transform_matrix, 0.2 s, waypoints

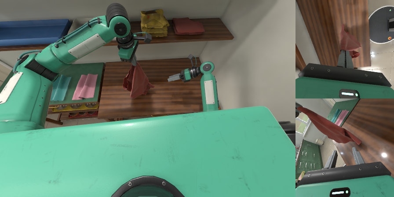R 509 -201 1000, 13 87 -47, 72 -41 -56, 48. L 525 18 1144, 13 -14 -98, -90 39 -17, 2. Base. Camera 118 -7 1526, 44 -5 -89, -11 -99 0
right matrix: 0.685 0.717 0.131 0.509 0.263 -0.411 0.873 -0.201 0.680 -0.563 -0.470 1.000; gripper: 0.048
left matrix: -0.410 -0.903 0.126 0.525 -0.909 0.393 -0.143 0.018 0.079 -0.173 -0.982 1.144; gripper: 0.002
base: 0.000 0.000 0.000

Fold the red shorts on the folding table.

right matrix: 0.543 0.832 0.111 0.509 0.345 -0.342 0.874 -0.197 0.766 -0.436 -0.472 1.002; gripper: 0.052
left matrix: -0.120 -0.984 0.131 0.525 -0.984 0.100 -0.147 0.019 0.131 -0.147 -0.980 1.146; gripper: 0.000
